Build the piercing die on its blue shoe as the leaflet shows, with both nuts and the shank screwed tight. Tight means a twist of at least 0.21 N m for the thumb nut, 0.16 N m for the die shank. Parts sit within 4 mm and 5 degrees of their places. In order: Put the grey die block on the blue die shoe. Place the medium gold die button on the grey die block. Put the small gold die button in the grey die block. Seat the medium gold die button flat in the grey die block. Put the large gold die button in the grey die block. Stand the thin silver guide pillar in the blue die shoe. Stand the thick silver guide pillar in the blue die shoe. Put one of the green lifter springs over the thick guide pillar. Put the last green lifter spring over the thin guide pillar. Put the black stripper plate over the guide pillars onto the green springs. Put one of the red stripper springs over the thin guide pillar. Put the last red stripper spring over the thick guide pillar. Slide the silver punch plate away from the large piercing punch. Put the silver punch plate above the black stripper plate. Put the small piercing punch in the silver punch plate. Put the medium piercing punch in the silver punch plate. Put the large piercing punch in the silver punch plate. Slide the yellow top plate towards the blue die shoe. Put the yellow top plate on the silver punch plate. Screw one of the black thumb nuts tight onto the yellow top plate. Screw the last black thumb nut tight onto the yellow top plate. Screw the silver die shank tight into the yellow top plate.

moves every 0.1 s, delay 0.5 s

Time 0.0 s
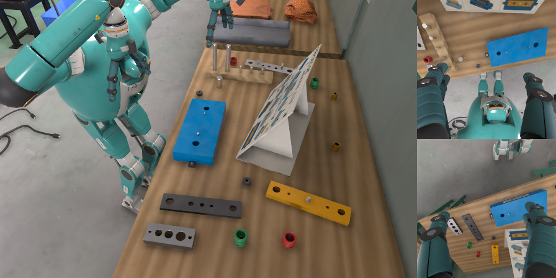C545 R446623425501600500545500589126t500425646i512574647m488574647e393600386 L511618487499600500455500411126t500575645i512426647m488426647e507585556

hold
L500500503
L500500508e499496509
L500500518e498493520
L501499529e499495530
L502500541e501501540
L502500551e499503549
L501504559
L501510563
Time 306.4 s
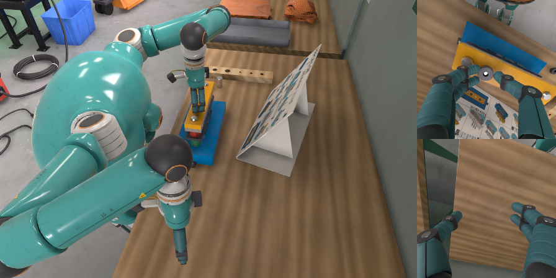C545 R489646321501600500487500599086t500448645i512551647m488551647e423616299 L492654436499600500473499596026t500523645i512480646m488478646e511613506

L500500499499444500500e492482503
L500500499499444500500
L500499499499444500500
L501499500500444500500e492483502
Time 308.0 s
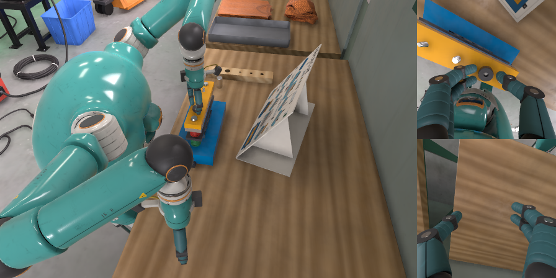C545 R489646321501600500487500599086t500448645i512551647m488551647e423616299 L493654435501600500532500405033t500525645i512476647m488475647e498586509

L501500501499444500500e499499500
L500501501500444500500e499498500
L499501501500444500500e497496499
L499501500499444500500
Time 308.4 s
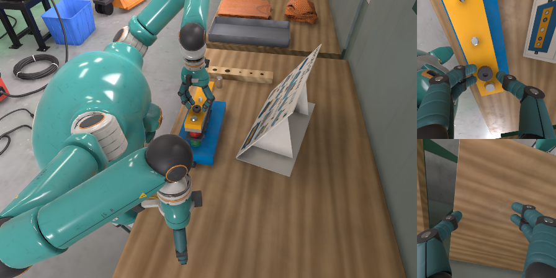C545 R489646321501600500487500599086t500448645i512551647m488551647e423616299 L493654436501600501596500471033t500525645i512476647m488475647e492578508

L500501500499448500500
L500500501500467500500
hold
hold
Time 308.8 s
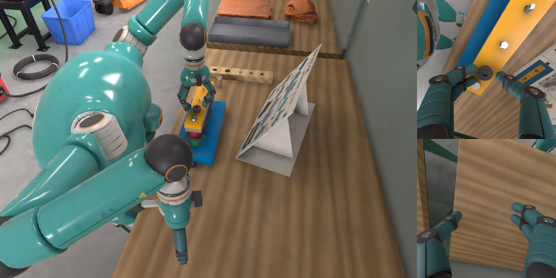C545 R489646321501600500487500599086t500448645i512551647m488551647e423616299 L493654436500600501590500543033t500525645i512476647m488475647e491578508

hold
hold
hold
L500501499
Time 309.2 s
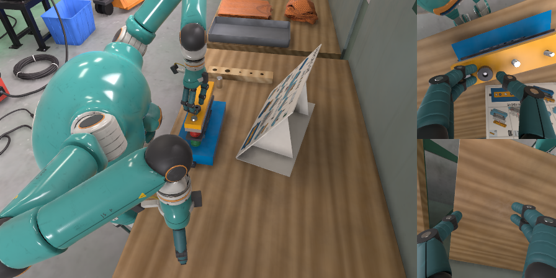C545 R489646321501600500487500599086t500448645i512551647m488551647e423616299 L492655436500600501550499587033t500525645i512476647m488475647e488574507

hold
L500501500
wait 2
L500502500499502500500t500496500i500504500m500504500
L499503500499505500500t500495500i500505500m500505500
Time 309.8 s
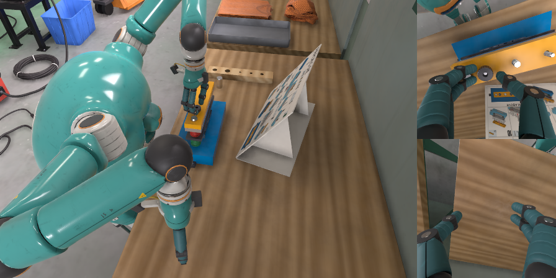C545 R489646321501600500487500599086t500448645i512551647m488551647e423616299 L492655436500600501550499587033t500525645i512476647m488475647e488574506

L499502500500511501500i500505500m500505500
L500500500500520501500t500495500i500505500m500505500
L500500500500535500500t500495500i500505500m500505500e516519506
L500500499500548500500t500499500i500501500m500502500
L501500499500554500500t500488495i500509497m500509497
L500500499500555500500t500477489i500517493m500517493
